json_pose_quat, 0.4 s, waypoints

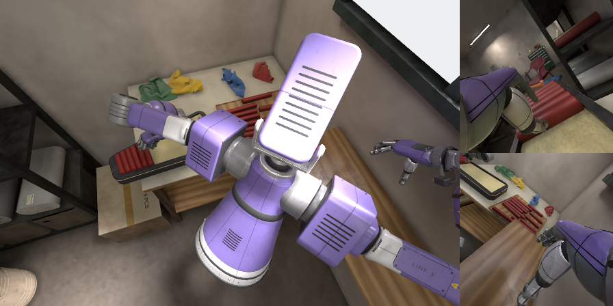R 330 -270 372, 0 0 -100, 47 88 0, 96, tips 15 -12 123, 21 106 124, 4 106 125, -13 107 122. L -11 579 102, -41 20 -89, 80 -39 -46, 24, tips 15 -20 124, 15 -74 125, 6 -44 74, -10 -40 66. Base. Camera -229 -63 1006, 41 30 -86, 60 -80 0
{"right": {"position": [0.330, -0.270, 0.372], "rotation": [0.002, -0.241, -0.971, 0.001], "gripper": 0.096, "thumb": [0.015, -0.012, 0.123], "index": [0.021, 0.106, 0.124], "middle": [0.004, 0.106, 0.125], "ring": [-0.013, 0.107, 0.122]}, "left": {"position": [-0.011, 0.579, 0.102], "rotation": [0.199, -0.824, -0.515, 0.127], "gripper": 0.024, "thumb": [0.015, -0.020, 0.124], "index": [0.015, -0.074, 0.125], "middle": [0.006, -0.044, 0.074], "ring": [-0.010, -0.040, 0.066]}, "base": [0.000, 0.000, 0.000]}

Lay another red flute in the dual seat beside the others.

{"right": {"position": [0.331, -0.270, 0.372]}, "left": {"position": [0.139, 0.582, 0.119], "rotation": [0.169, -0.930, -0.322, 0.060]}}
